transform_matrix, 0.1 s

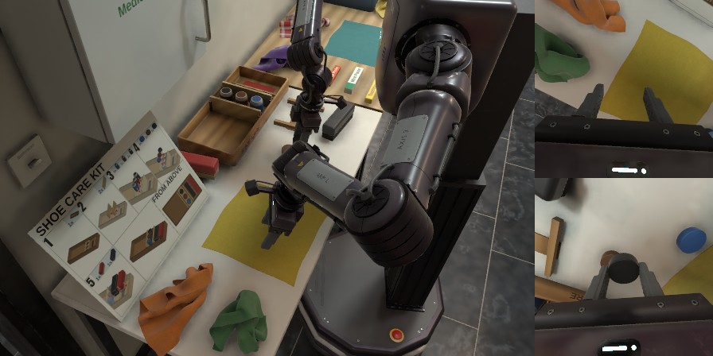R 300 -117 838, 17 5 -98, -28 96 0, 43. L 353 264 894, 34 4 -94, 10 -99 0, 59. Base. Camera 280 893 1781, 8 -67 -74, -99 -12 0
right matrix: -0.944 -0.284 0.166 0.300 -0.279 0.959 0.053 -0.117 -0.174 0.004 -0.985 0.838; gripper: 0.043
left matrix: 0.934 0.100 0.343 0.353 0.093 -0.995 0.037 0.264 0.345 -0.002 -0.939 0.894; gripper: 0.059
base: 0.000 0.000 0.000

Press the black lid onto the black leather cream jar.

right matrix: -0.970 -0.173 0.170 0.329 -0.170 0.985 0.033 -0.147 -0.173 0.003 -0.985 0.851; gripper: 0.033
left matrix: 0.934 0.100 0.342 0.353 0.093 -0.995 0.037 0.264 0.344 -0.002 -0.939 0.894
